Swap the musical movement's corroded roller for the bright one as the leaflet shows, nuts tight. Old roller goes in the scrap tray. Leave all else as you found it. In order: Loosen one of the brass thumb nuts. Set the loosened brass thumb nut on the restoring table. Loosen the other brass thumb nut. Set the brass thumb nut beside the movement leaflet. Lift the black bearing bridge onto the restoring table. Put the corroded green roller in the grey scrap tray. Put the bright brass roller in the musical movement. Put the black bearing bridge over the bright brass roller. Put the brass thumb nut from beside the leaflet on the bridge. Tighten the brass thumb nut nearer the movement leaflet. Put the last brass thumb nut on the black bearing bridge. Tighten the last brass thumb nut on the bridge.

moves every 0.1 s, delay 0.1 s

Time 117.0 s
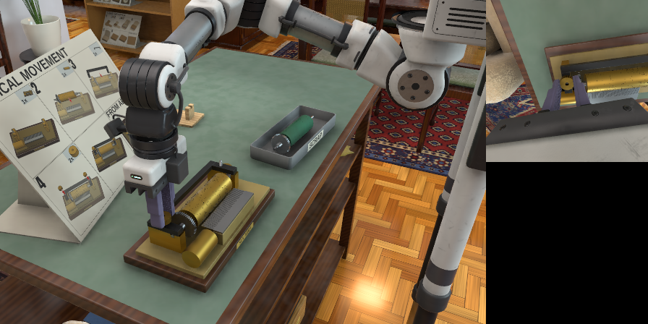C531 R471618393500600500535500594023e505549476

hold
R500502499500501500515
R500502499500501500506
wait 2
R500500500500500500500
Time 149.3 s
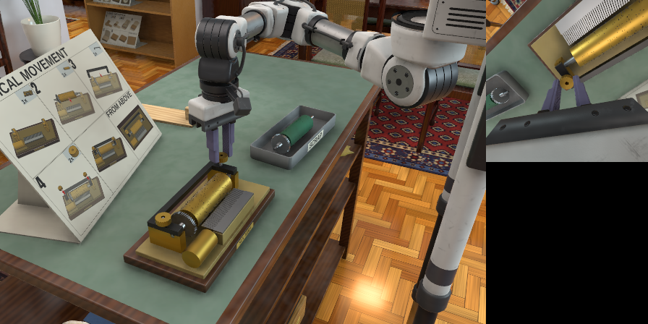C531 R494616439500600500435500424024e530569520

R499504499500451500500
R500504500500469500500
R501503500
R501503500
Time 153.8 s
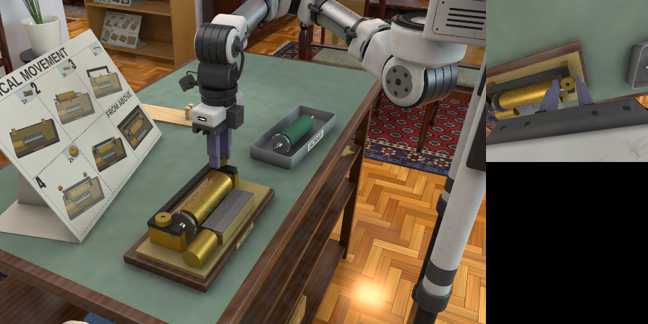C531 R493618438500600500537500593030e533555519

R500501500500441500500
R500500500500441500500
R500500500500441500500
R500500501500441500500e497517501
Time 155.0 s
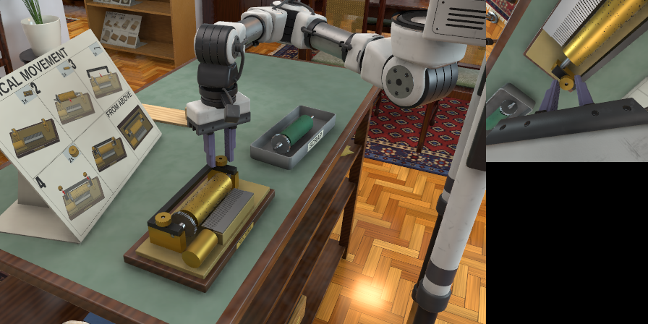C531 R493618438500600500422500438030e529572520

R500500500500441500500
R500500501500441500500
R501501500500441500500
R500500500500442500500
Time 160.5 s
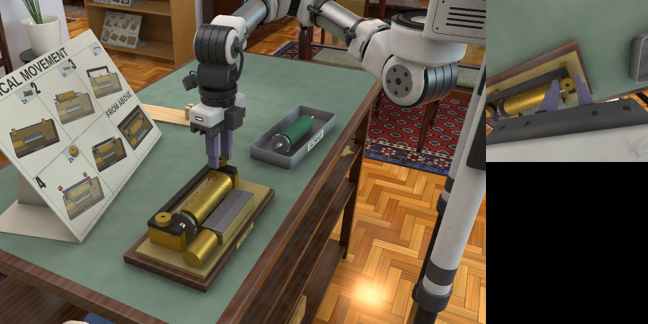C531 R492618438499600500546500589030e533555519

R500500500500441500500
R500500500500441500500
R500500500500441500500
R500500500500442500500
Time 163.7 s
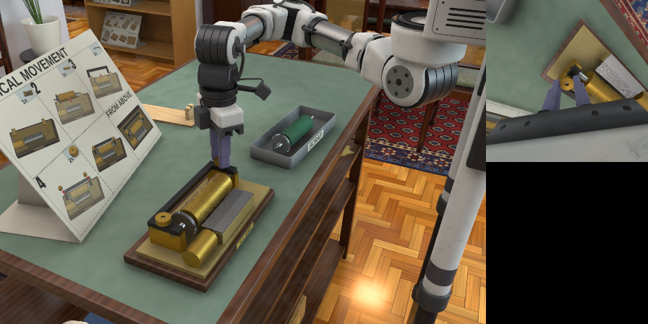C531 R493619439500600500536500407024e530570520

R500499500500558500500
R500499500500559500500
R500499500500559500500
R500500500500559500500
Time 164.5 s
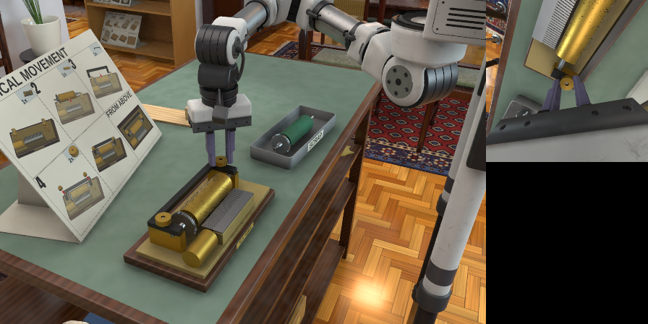C531 R494619438500600500405500470024e532558520

R500499499500559500500
R500499499500559500500
R500500499500558500500
R500500499500558500500e500499500
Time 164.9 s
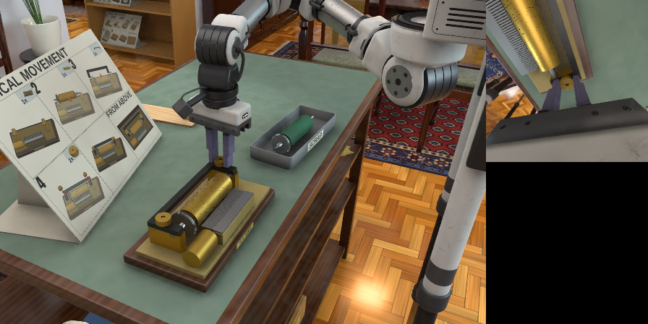C531 R494619438500600500416500554024e534550518

R500500499500559500500e499504501
R500500500500559500500e500501500
R500500500500559500500e499503501
R499500500500559500500
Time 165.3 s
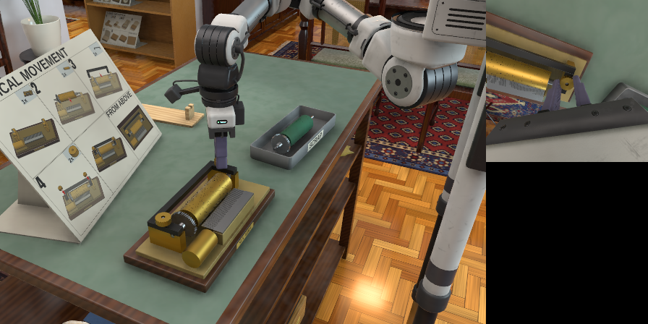C531 R493619438500600500497500600024e534549518

R499500500500559500500e500503502
R499500500500559501500e500504501
R499500501500559501500
R499500501500559500500e501499501
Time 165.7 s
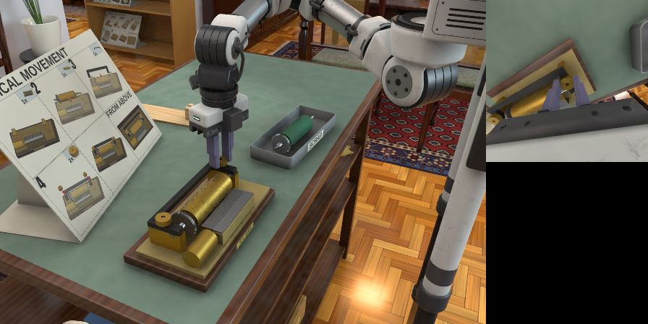C531 R493619438500600500575500566024e534550518

R499500501500546500500e499506502
R499500501500523500500
hold
hold
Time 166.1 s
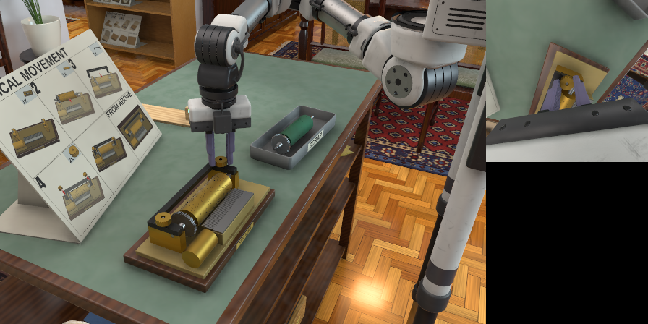C531 R493619438500600500598500519024e534550518

R499500501500500500514
R499500501500500500506
hold
hold
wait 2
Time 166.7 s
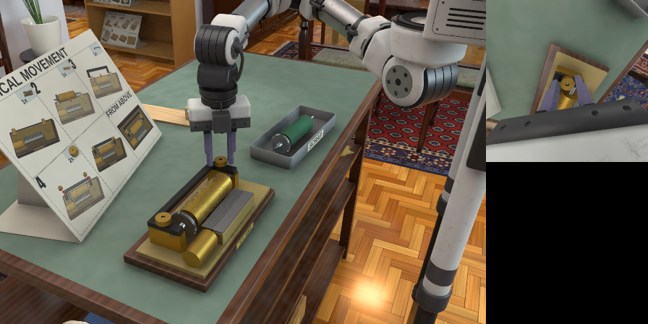C531 R492619438500600500598500519030e534550518

R500500500500495500500
R500500500500475500500
R500500500500454500500
R500500500500444500500
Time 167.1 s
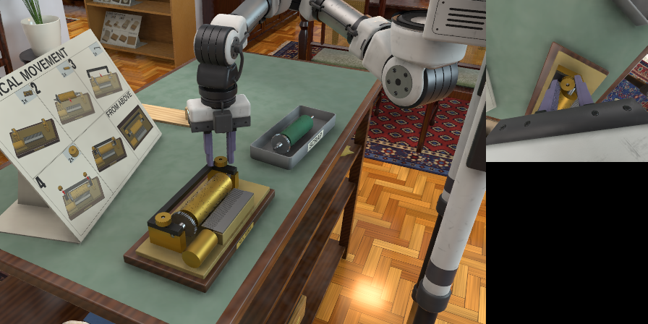C531 R492619438500600500594500534030e534551519

R500500500500441501500e496518502
R500500500500441501500
R501500500500441500500
R500500499501441500500
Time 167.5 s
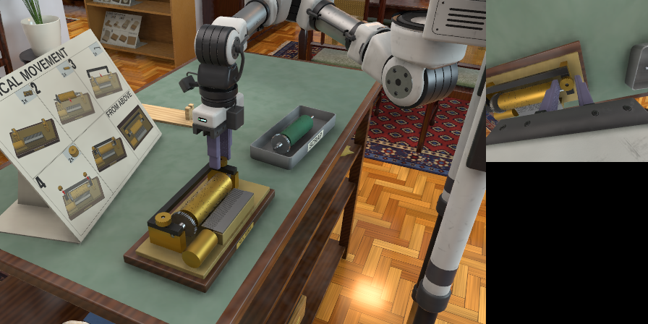C531 R493619438500600500546501589030e533558520

R500500500501441500500e496515501
R500500500500441500500
R500500500500441500500
R500499499500441500500
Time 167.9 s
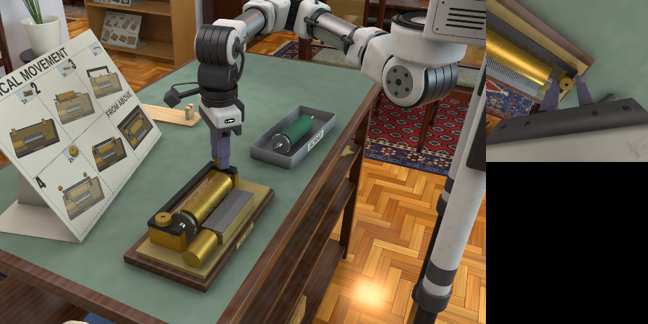C531 R493619438500600500452500588030e531565520

R500499499500442500500
R499500500500442500500e497513499
R499500500500441500500
R500500500500441500500
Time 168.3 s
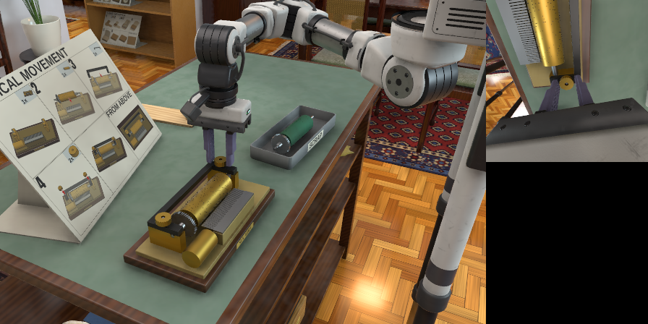C531 R493618438500600500405500531030e530569520

R500500500500441500500
R500500500500441500500e499503499
R500500500501441500500e501493501
R500500501501441500500
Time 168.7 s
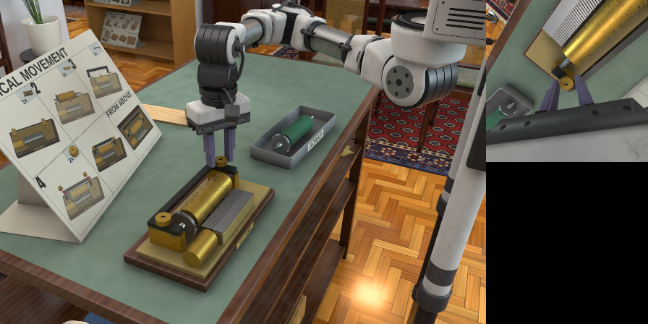C531 R493618438500600500422500438030e529573520

R501500501500442500500
R500501500500442500500
R500500500500441500500e501493500
R500500500500441500500
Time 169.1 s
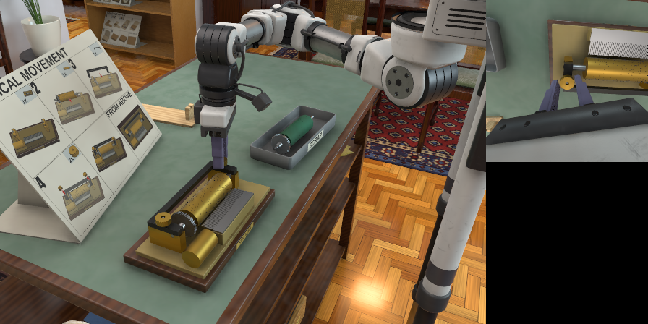C531 R493618439500600500497500400030e529574520

R500500501500445500500
R500501500500465500500
hold
hold
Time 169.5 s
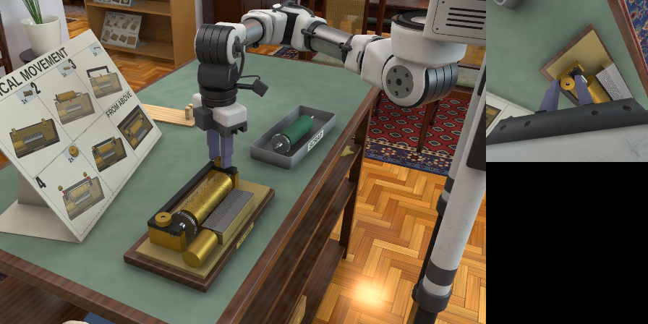C531 R492619439500600500565500424030e530573520

R500500500500500500500
hold
hold
R500500500500500500470
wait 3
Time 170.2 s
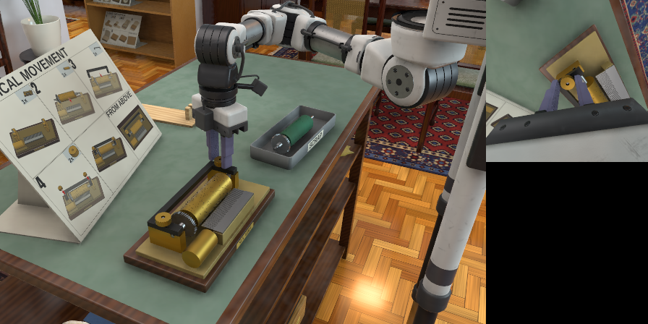C531 R492619439500600500566500425029e530573520

hold
hold
R499499501501504500500
R499499501501525500500
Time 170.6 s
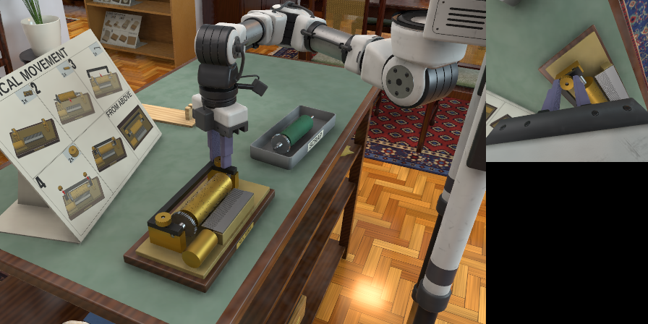C531 R493619439500600500566500425024e530573520

R499499501500547500500
R499499501500557500500
R499499500500559500500
R499499500500560500500
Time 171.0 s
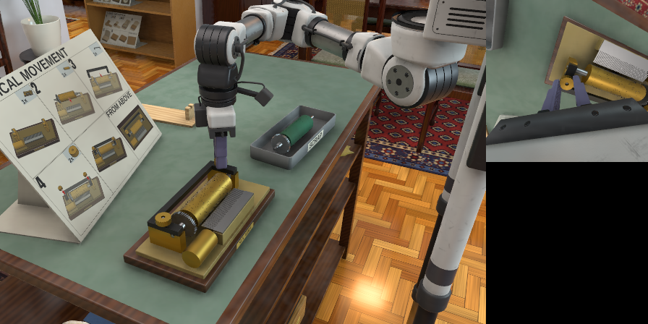C531 R493619439500600500506500400024e530570520

R499499500500560500500
R499499500500560500500
R499499500501560500500
R499499500501560500500
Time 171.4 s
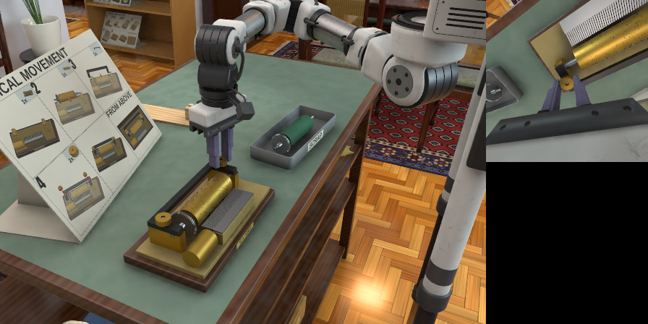C531 R493619439500600500427500432024e531565520

R499499500500560500500
R499499500500560500500
R499499500500560500500
R499499500500560500500
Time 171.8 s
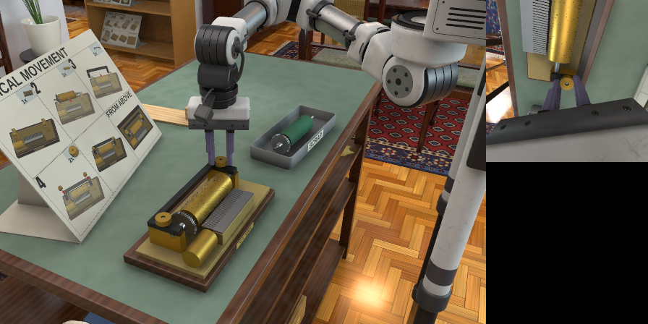C531 R494619438500600500401500513024e532558520

R499499500500560500500
R499499500500560500500
R499499500500560500500e501492497
R499499500500560500500e499501499
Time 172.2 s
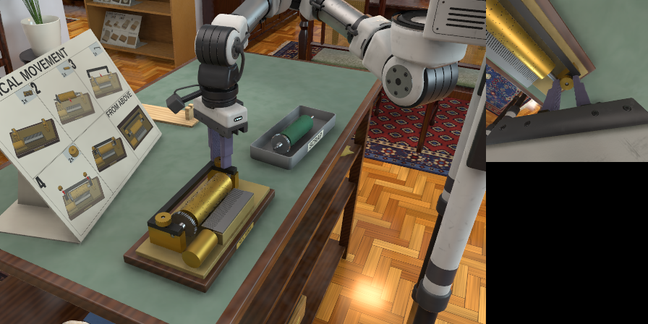C531 R493619438500600499446500584024e534550518

R499499500500560500500
R499499500500560500500e499501499
R499499500500560500500e499501499
R499499500500560500500e501494498
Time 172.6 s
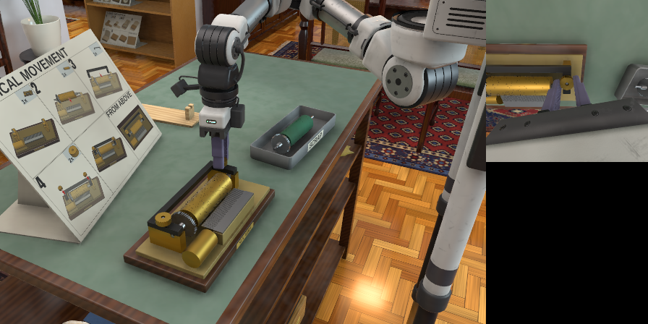C531 R493619438500600500530500595024e534550518

R499499500500558500500e500500500
R500499500500551500500e499502500
R499499500500542500500
R500499500500532500500
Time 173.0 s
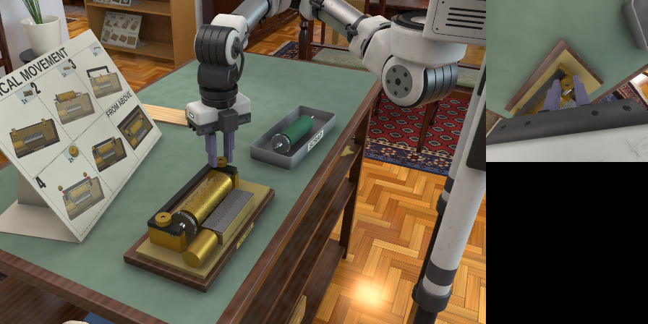C531 R492619438500600500589500546024e534550518

R500499499500523500500
R500499499500513500500
hold
hold
